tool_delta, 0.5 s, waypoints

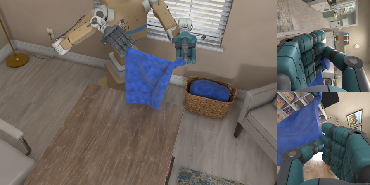R -67 935 1223, 68 14 -72, -22 -90 -38, 0, tips 0 -14 180, 43 5 183, 14 5 183, -14 5 183, -43 5 183. L 259 939 1120, -6 21 -98, -19 -96 -19, 0, tips 0 10 180, 43 -8 184, 14 -8 184, -14 -8 184, -43 -8 184. Camera 2145, 0 73 68, 100 0 0

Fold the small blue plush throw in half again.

R500499500500500500501t500524488i500490495m500490496r500490496l500490496 L501499501500500500500t500476487i500510496m500510496r500510496l500510496
